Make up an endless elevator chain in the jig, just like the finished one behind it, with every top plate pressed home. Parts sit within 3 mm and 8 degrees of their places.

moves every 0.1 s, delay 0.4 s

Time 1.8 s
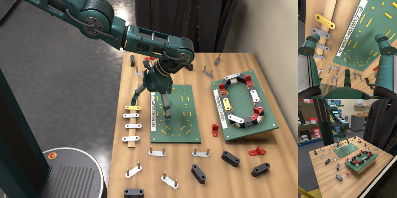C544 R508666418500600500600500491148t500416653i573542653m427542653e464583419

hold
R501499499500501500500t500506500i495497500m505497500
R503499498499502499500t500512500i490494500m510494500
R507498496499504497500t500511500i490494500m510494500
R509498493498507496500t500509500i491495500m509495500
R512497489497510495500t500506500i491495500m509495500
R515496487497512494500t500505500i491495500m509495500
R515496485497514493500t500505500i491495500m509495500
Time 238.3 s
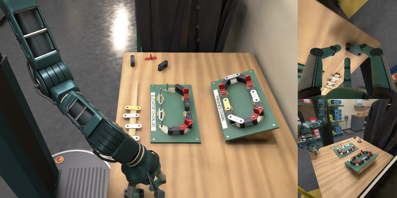C544 R495672342500600500400500501040t500472652i524514653m475514653e435615392

hold
hold
hold
hold
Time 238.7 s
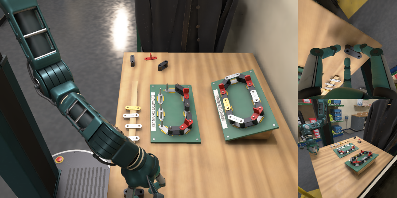C544 R495674341500600500400500501040t500472652i524514653m475514653e435614392

hold
R499502501
R499504501499499499500
R499506501
R500508501
R500508501
R500507500
R500506500
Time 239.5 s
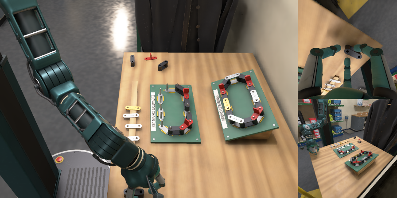C544 R495675341500600500400500501040t500472652i524514653m475514653e435615393

R500504500
hold
hold
hold
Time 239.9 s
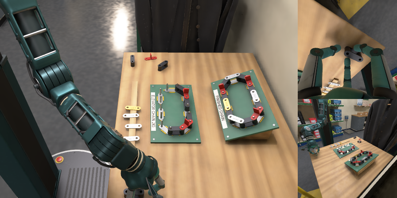C544 R495678342501600499400501500040t500472652i524514653m475514653e435615393

Rt500506500i495497500m505497500
Rt500511500i490494500m510494500
Rt500512500i489494500m511494500
Rt500506500i495497500m505497500
Rt500505498i494497497m506497497
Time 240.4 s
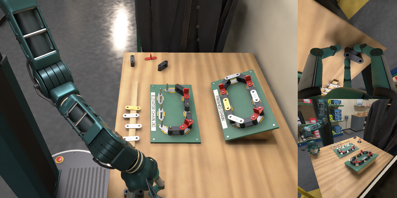C544 R495679342501600499400501501040t500472652i524514653m475514653e435615393

Rt500508496i490494494m510494494
Rt500506497i492495496m508496496
Rt500506498i491495496m507496497
Rt500507497m508496496
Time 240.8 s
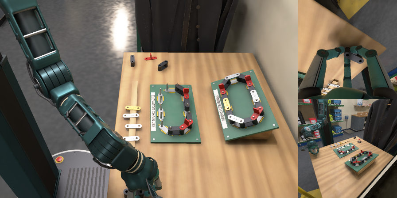C544 R495679342501600499400501501018t500483653i515509653m485509653e435615393

hold
Ri491495495
hold
hold
